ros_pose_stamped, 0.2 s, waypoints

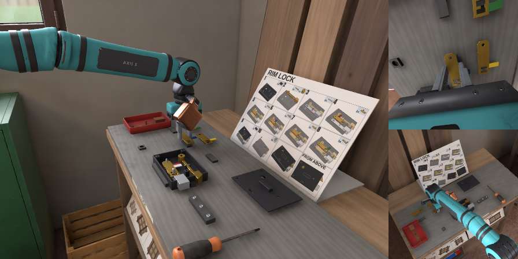R 791 124 58, 0 0 -100, 100 3 0, 26. Camera 464 -708 478, 37 84 -41, 92 -40 0
pose: {position: {x: 0.7908, y: 0.1239, z: 0.0585}, orientation: {x: -0.695, y: -0.719, z: 0.000, w: 0.000}}
gripper: {position: 0.0260}

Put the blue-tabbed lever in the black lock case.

pose: {position: {x: 0.7708, y: 0.0981, z: 0.0745}, orientation: {x: -0.695, y: -0.719, z: 0.000, w: 0.000}}
gripper: {position: 0.0204}
